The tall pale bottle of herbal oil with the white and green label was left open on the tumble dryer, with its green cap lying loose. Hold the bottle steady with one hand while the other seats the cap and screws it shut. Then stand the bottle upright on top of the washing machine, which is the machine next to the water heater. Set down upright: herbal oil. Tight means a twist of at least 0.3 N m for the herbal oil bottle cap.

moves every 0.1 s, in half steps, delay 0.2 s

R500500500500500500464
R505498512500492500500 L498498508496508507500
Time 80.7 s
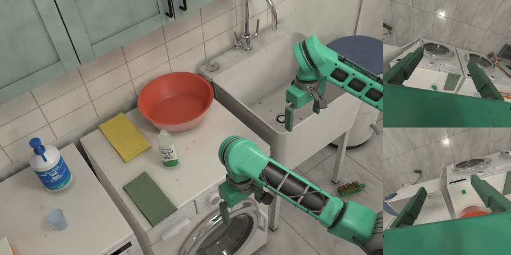C547 R558736467500600500418500443104e640708436 L506753401500600500418500443104e585715355

R515498532500478500500 L497494520490518518500
R523496551500462500500 L498490534485530529500
R527494560500452500500 L496484542481538537500
R530494565500444500500 L492480550480542542500
R531494569500438500500 L492476558479544546500
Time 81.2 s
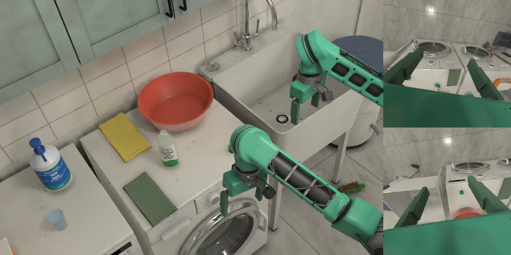C547 R561736474500600500430499428086e641708439 L505751406485599493411483458104e587716355

R532496565500434500500 L495474565478548548500
R530494563500430500500 L496470571480550551500
R529494560500430500500 L497468573482548551500
R527492558502432500500 L498466578482548551500
R528494556502432499500 L501462582482548551500
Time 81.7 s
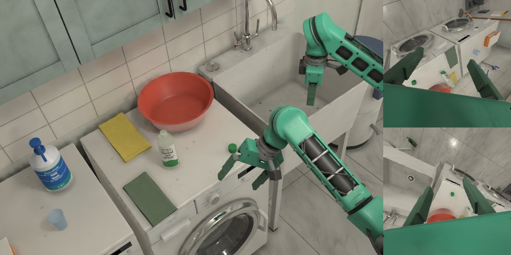C547 R569734491500600499482499402068e643707446 L504744422441580491419441502104e592718353

R526494555500432498500 L504462587482548551500
R526494555500432500500 L507460592484548552500
R526494554500430500500 L510458597483550554500
R527494552500432500500 L515456600485550554500
R524494553500432500500 L518456605486548552500
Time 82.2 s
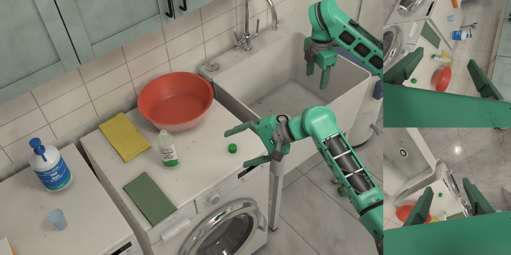C547 R576732506500600500542500409068e645704452 L505734445412545513463417541104e594720350

R526496555500432500500 L523456610484548552500
R526496555500432500500 L529456614484550552500
R524494553500432500500 L534458617484550552500
R526494555500432500500 L540460618484550552500
R527492558502430500500 L543462621482550551500
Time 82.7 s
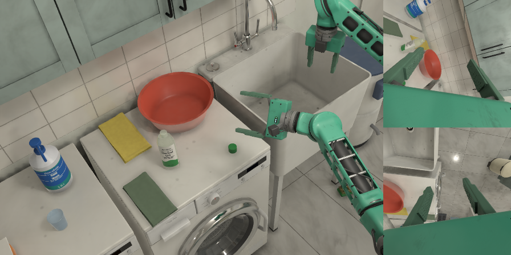C547 R582731520500600499587499451068e646701459 L511723474413507549526422557104e593722351

R527494558500430500500 L548468620478550548500
R529494560500432500500 L550470619476550548500
R530494565500432500500 L552474619474550547500
R531494567500432502500 L552478617472550547500
R532492571500434502500 L555482614470550546500
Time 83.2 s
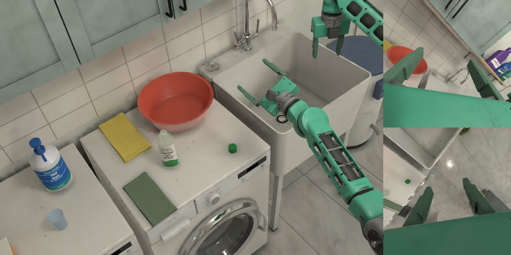C547 R588730534501600500600499505068e647695467 L522715502441488580574452547104e590723362

R533492569502440500500 L548486600471544543500
R529494560502452500500 L541492580473536535500
R521496542500466500500 L524496553478524524500
R511496523 L509498525
L498498508497504503500
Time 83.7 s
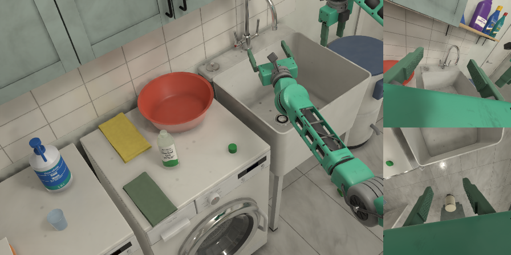C547 R596728552500600500582500557068e649685476 L537711530482496598598495518104e582713379

hold
hold
R500500500
hold
hold
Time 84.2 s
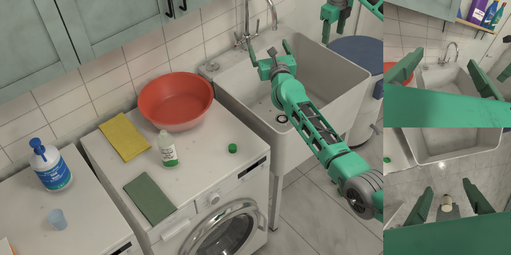C547 R598728555500600500578500563068e650683478 L538710533487500599599501513104e581710382

B501504501
B503514505
B506526509
B509538513
B511547515
B512554518
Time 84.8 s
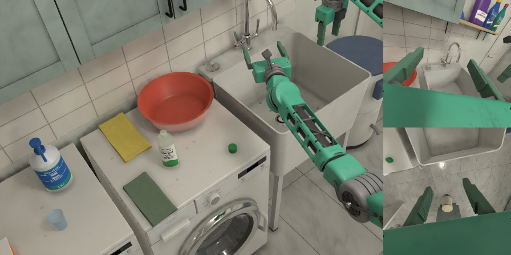C547 R591728552500600500577500564068e643683476 L531710530486500599599500514104e576710380

B513559520
B514563521
B514566521
B514564521
B514561520
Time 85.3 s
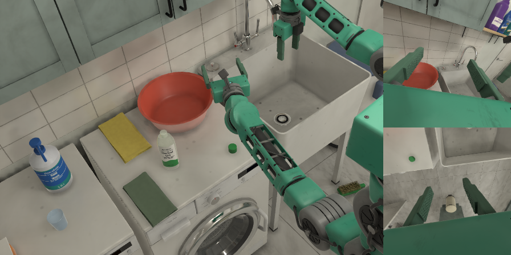C547 R552728537500600500573500569068e610683464 L493710510479500598598500521104e548710363

B512554519
B510547516
B509539513
B507528509
B504515505
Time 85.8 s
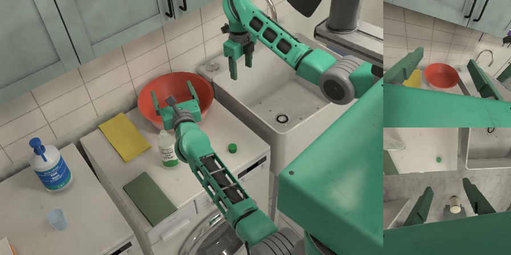C547 R515728519500600500568500573068e575683449 L458710489473500596596501527104e521710344

hold
hold
hold
hold
hold
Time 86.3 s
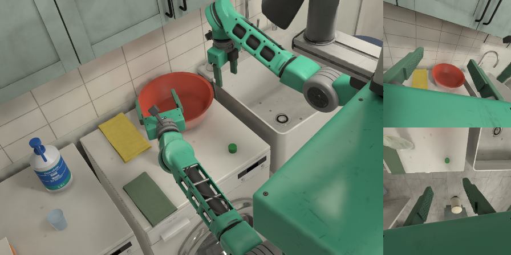C547 R502728512500600500566500575068e566683445 L447710481471500596596500529104e514710339

hold
hold
R500506500 L500506500
R500514500e500514500 L500514500e500514500
R500522500e500524500 L500522500e500524500
R500530500e500532500 L500530500e500532500
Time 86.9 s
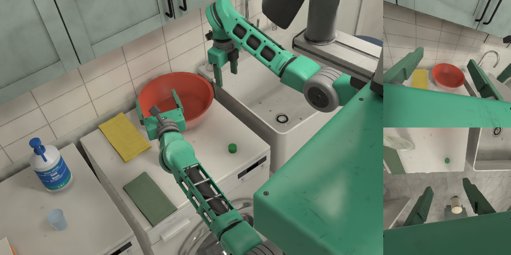C547 R502728512500600500566500575068e566683445 L446711481471500596596500529104e514710340

R500536500e500536500 L500534500e500536500
R500544500e500542500 L500542500e500542500
R500550500e500546500 L500552500e500546500
R500556500e500550498 L500558500e500552500
R500554500e500550498 L500554500e500550500
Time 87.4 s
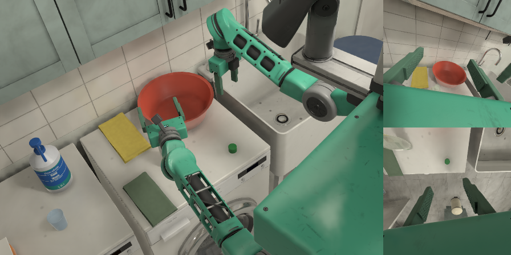C547 R502738512500600500566500575068e566691445 L446720481471500596596500529104e514718340

R500548500e500548500 L500548500e500548500
R500542500e500546500 L500544500e500546500
R500544500e500544500 L500542500e500544500
R500546500e500544500 L500544500e500544500
R500546500e500544500 L500546500e500546500
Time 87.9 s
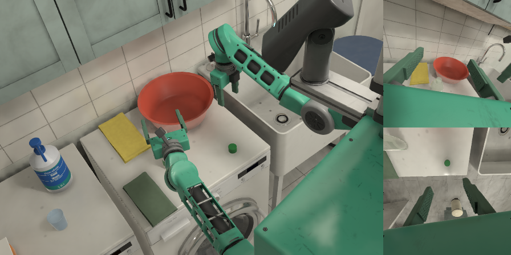C547 R502751512500600500566500575068e566704445 L446734481471500596596500529104e514731340

R500542500e500544500 L500544500e500544500
R500542500e500544500 L500542500e500544500
R500542500e500544500 L500544500e500544500
R500544500e500544500 L500546500e500544500
R500544500e500544500 L500544500e500544500
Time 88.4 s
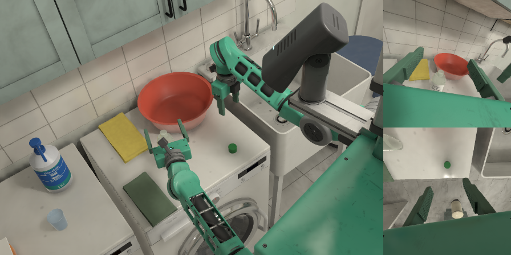C547 R502763512500600500566500575068e567716445 L446745481471500596596500529104e514743340

R500542500e500544500 L500542500e500542500
R500542500e500542500 L500542500e500542500
R500542500e500542500 L500542500e500542500
R500542500e500542500 L500540500e500542500
R500542500e500542500 L500542500e500542500
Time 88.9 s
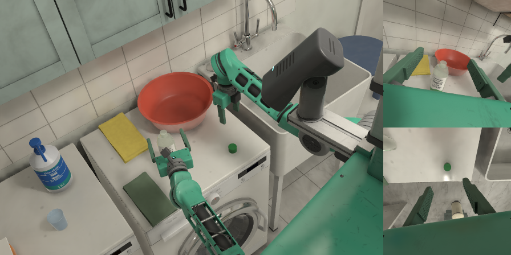C547 R502774512500600500566500575068e566727445 L446757481471500596596500529104e514754340

R500542500e500542500 L500542500e500542500
R500542500e500542500 L500540500e500542500
R500542500e500542500 L500542500e500542500
R500542500e500542500 L500544500e500542500
R500542500e500542500 L500542500e500542500
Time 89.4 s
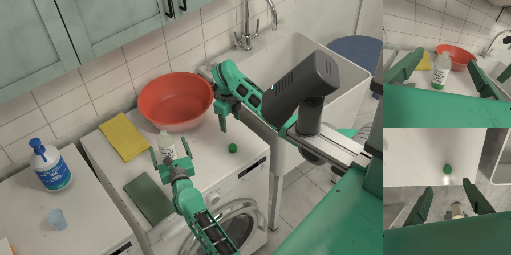C547 R502786512500600500566500575068e567738445 L446768481471500596596501529104e514765340

R500544500e500542500 L500542500e500544500
R500540500e500542500 L500542500e500542500
R500540500e500542500 L500540500e500540500
R500540500e500542500 L500542500e500542500
R500544500e500542500 L500542500e500542500
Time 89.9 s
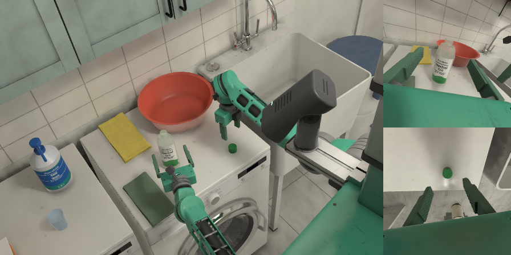C547 R502796512500600500566500575068e567749445 L446779481471500596596500529104e514777340

R500540500e500542500 L500540500e500540500
R500536500e500540500 L500538500e500540500
R500528500e500536502 L500526498e500534500
R500522500e498528501 L500520500e500526500
R500514500e500516500 L500512500
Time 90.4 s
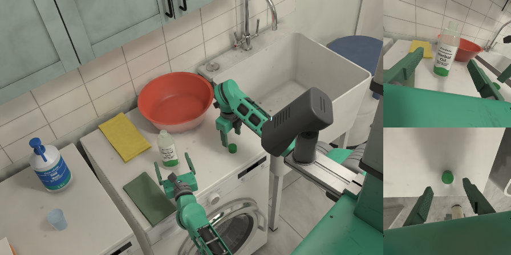C547 R502806512500600500566500575068e566760445 L446789481471500596596501529104e514787340

hold
hold
hold
L500502500
hold
R500504500 L498498508
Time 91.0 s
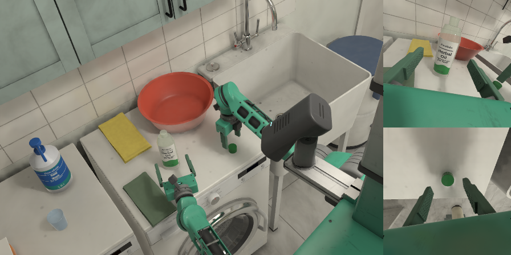C547 R502809512500600500566500575068e566764445 L447791481471500596596500529104e514791339

R500514500 L491492531
R501528502 L484488558
R501540504 L476488583500498500500
R501544502 L474492591
R500540500 L476496585
R500534500 L480500569
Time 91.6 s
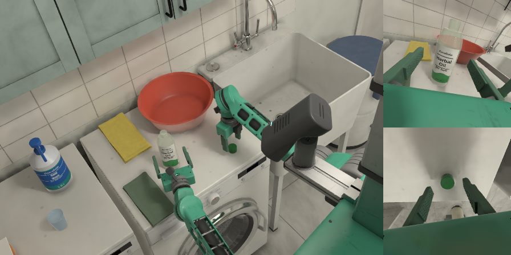C547 R502813512500600500566500575068e567765445 L444789489471500596596500529104e510787349

R500524498 L486502542
hold
R500502500 L500506502
hold
hold
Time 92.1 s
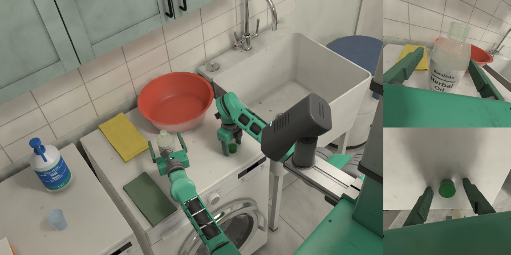C547 R503821512500600500566500575068e567767444 L439788506470499595595500530104e503780363

hold
hold
hold
L502502500
R502500499
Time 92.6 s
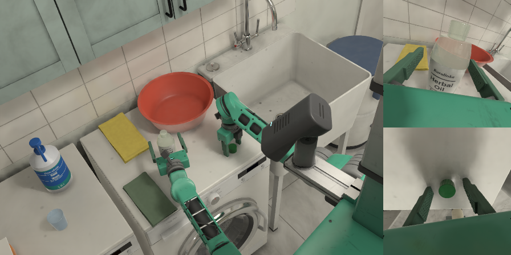C547 R503821512500600500566500575068e567766444 L439789506470500595595500530104e503780363

hold
R500502500
hold
R500500500500500500460 L500500500500500500460
R500500500500500500460 L500500500500500500460
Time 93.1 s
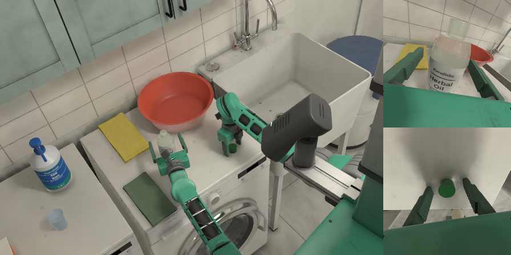C547 R503821512500600500566500575068e568767444 L439789506470500595595500530104e503780363

R500500500500500500460 L500500500500500500460
L500500500
hold
R500500500500500500460 L500500500500500500460
R500500500500500500462 L500500500500500500460
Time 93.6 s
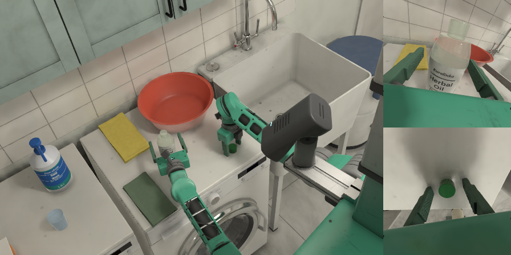C547 R503821512500600500566500575066e568767444 L439789506470500595595500530102e503780363

R500500500 L500500500500500500460
L500500500500500500460
L500502500500500500467
hold
hold
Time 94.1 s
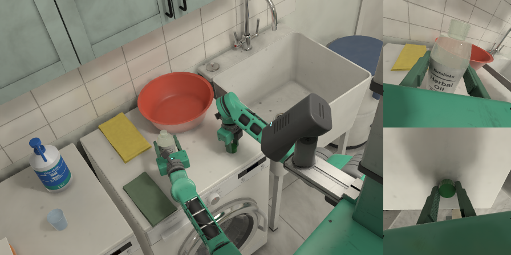C547 R503821512500600500566500575034e568767444 L439789506470500595595500530066e503780363

hold
R500484500500498500500 L507494497
R499458498500492500500 L513486497500502500500
R497430495500476500500 L527474498500508500500
R494412492500454500500 L542464498500512500500
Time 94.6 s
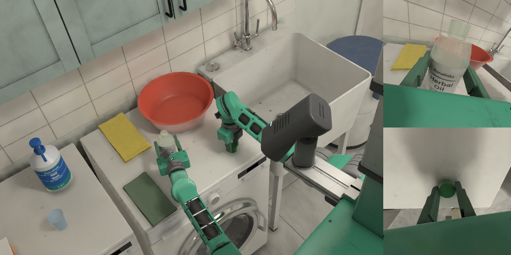C547 R503819512500600500565500576034e568767444 L440789506470500595595500530066e504780363

R492408492500438500500 L556468497500516500500
R494414490500432498500 L565478493500518500500
R494422492499432498500 L568488491502518500500
R492426492499432498500 L568492491502518500500
R493426494500432500500 L567494493502514500500
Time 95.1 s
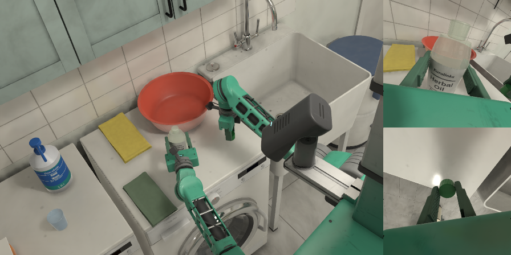C547 R501797510500600501524499597034e565762445 L453783505482501598598500518066e507780359

R494428492500432500500 L567496493
R494438492498440500500 L557502493
R494452492498452500500 L545500494
R494462492500460500500 L534498496
R494460492500462500500 L534500496
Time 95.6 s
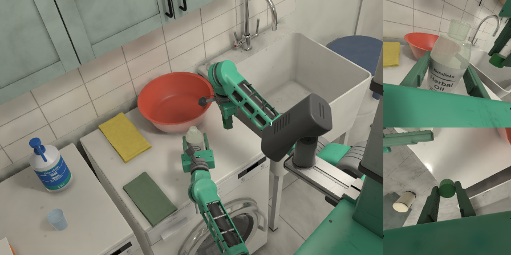C547 R500780508500600500468500595034e562753447 L470783503489500599599500511066e513784353

R491454488500454500500 L542506496
R484438482500442500500 L553504492
R469436466500436500500 L553502494
R459448447500436500500 L543502494
R457480438500454500500e498432456 L526502496e511552490
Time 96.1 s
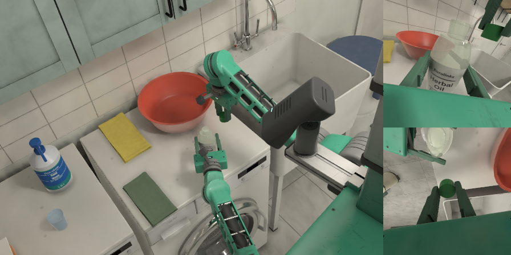C547 R496766505500600500430500572034e560741446 L481783501489500599599500511066e518779349

R462508444500478500500e502452457 L513500497e505560495
R477520466e510470467 L506498499e503556495
R491514486e516474477 Le503540495
Re520468484 Le500526498
Re520466484 Le500520500
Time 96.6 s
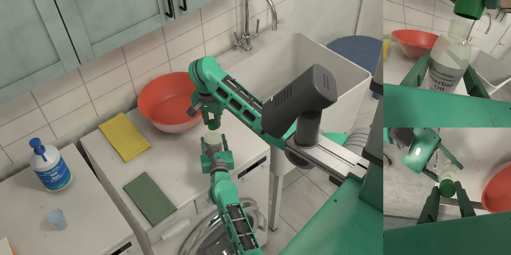C547 R487764493502600499413502550034e556734440 L485783501489500599599500511066e521782348

Re520466484 Le500520502
Re520466484 Le500520500
hold
hold
hold
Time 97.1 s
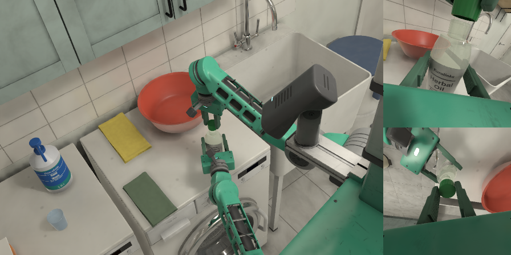C547 R487764493501600499414501550034e556735440 L486783500489500599599500511066e521782347

R498500500 L500498500
R499500498
R497502495
R497502495
R499504496
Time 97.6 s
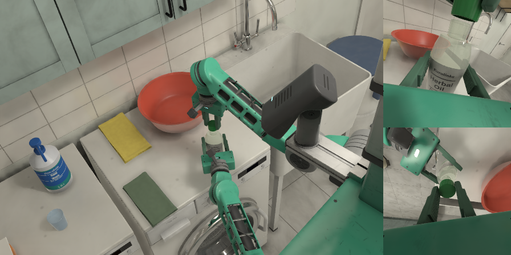C547 R487765492500600500414500550034e556737439 L486783500489500599599500511066e521782347

R500508498
R500512500
R498510501
R500508502
R500508500
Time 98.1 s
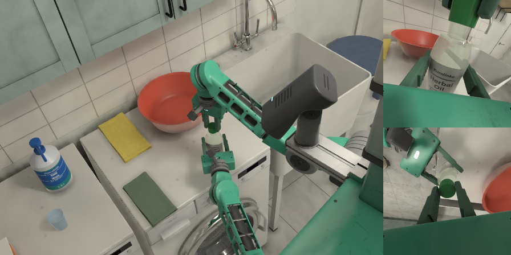C547 R487767492500600500414500550034e556739439 L486783500489500599599500511066e521782347

R500510500
R500512500
R500512500
R500510502
R500498500 L500498500
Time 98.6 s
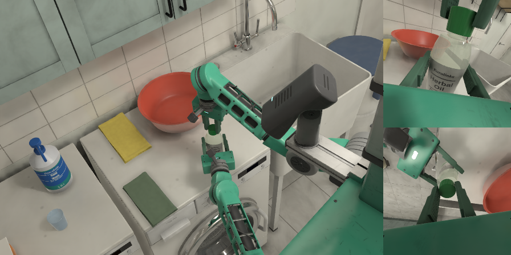C547 R487770492500600500414500550034e557740438 L486783500489500599599500511066e521782347

hold
hold
hold
L500500500
R500498502 L500500502
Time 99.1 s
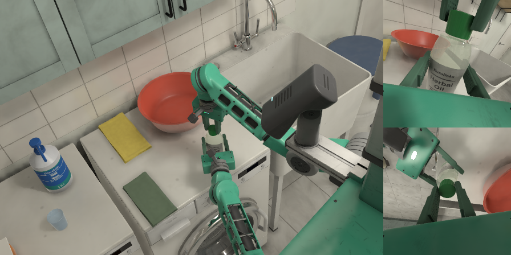C547 R487770492500600500414500550034e557740438 L486783500489500599599500511066e521782347

R499498504500504500500
R500500502500534500500
R500502502500570500500
R500506500500592500500
R500508500500596500500
R500506500502596500500
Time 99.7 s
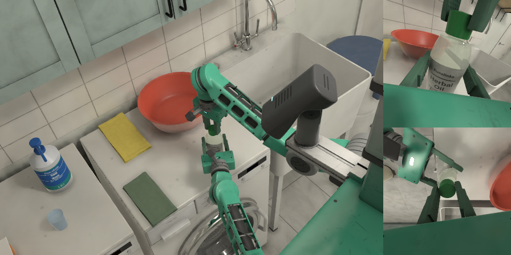C547 R487770492500600500428500570034e557740438 L486783500489500599599500511066e521782347

R500506502502598500500
R500506502502596500500
R502506500500596500500
R502504500500596500500
R500506500502598500500
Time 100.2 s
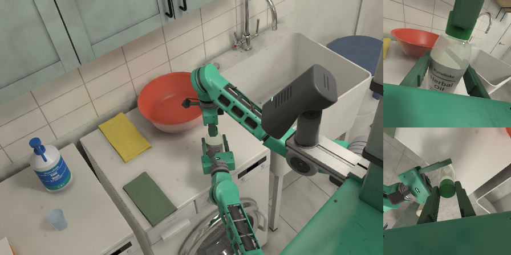C547 R486771492500600500507500600034e557741438 L486784500489500599599500511066e521782347

R500506500502598500500
R500506500500596500500
R502506500500596500500
R500506500500596500500
R500506498500596500500
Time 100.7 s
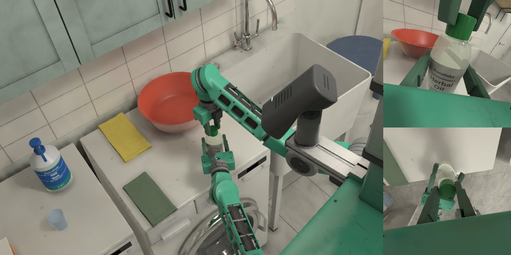C547 R486771492500600500581500559034e557741438 L486784500489500599599500511066e521782347

R500506498500596500500
R500506498500596500500
R500506498500598500500
R500506500500598500500
R500506500500596500500
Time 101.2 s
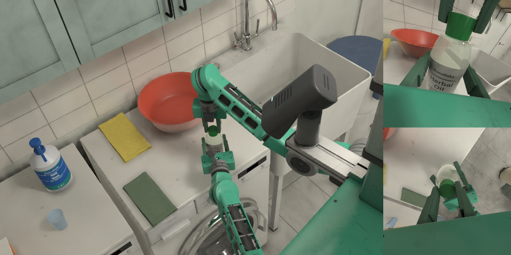C547 R487771492500600500597500476034e557741438 L486784500489500599599500511066e521782347

R500506500500596500500
R500506498500596500500
R500506498500598500500
R499506498500594500500
R498506500500582500500
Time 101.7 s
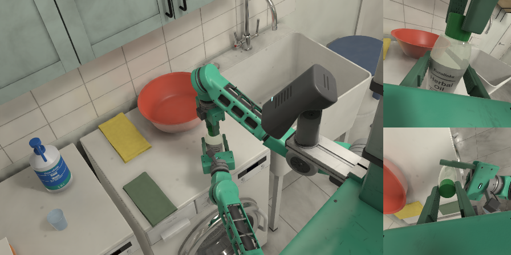C547 R487771492500600500543500410034e557741438 L486784500489500599599500511066e521782347

R500506500500568502500
R500504500501560502500
R500504500502558500500
R498504500500558500500
R500506500500558500500
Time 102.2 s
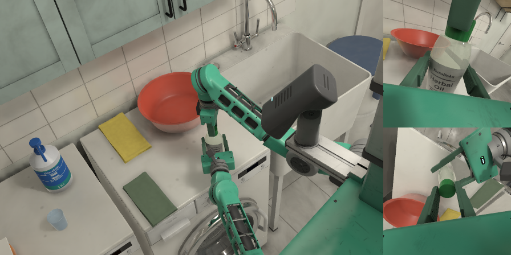C547 R487771492500600500475500403034e557741438 L486784501490500599599499510066e521782347

R502506499500546500500
R502506499500530500500
R500506498500524500500
R500500500500494500500 L500498500500500500500
hold
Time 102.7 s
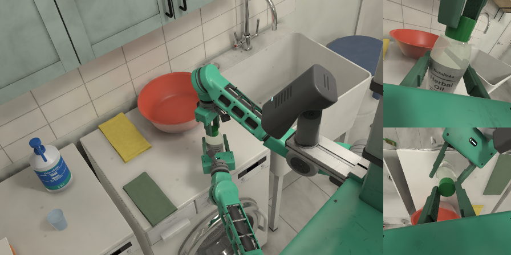C547 R487771492500600501440500420033e557741438 L487783500491500600600500509066e521782347

hold
L502502500
hold
R500500502500496500521
hold
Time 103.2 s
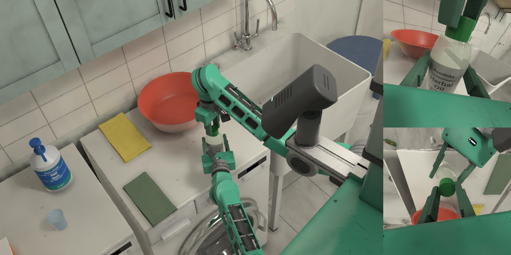C547 R487771492500600501439500420033e557741438 L486783500490500599599500510066e521782347

hold
R500500500
hold
hold
hold
hold
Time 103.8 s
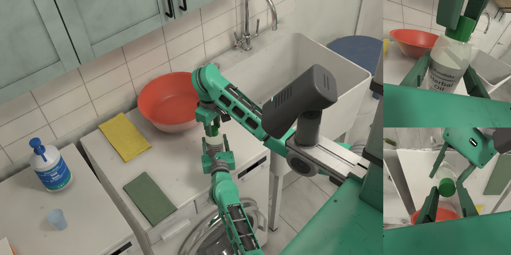C547 R487771492500600501440500420042e557742438 L486783500491500600600500509066e521782347

R500490500
R500468500
R500456500 L498498500
R505468497 L494494499
R513486489 L489492495
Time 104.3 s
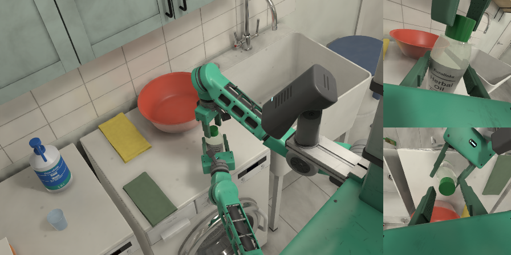C547 R487768492500600501441500419054e557740439 L486783500491500600600500509066e521782347

R518492486 L487492493
R517488488 L487492493
R515488489 L487488495
R515488489 L487488495
R515490489 L487490495
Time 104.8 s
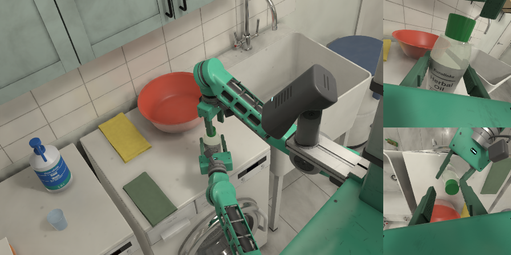C547 R490763490499600501441500419054e559736436 L484782499491500600600500509066e520783346

R517490488 L485490494
R527494482 L458488480
R535496473 L421486461
R528500476 L397490449
L393494448
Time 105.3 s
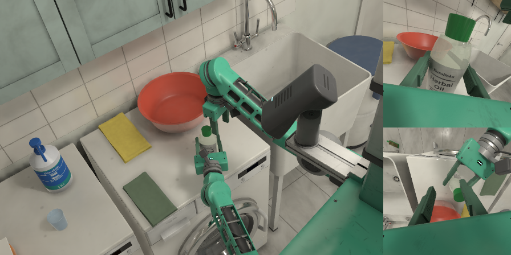C547 R494760487499600501441500419054e564734433 L481780497491500600600500509066e519783345

L389494449502494500500
L384496450500486500500
L385498448500480500500
L387500447500478500500
L385500446500476500500
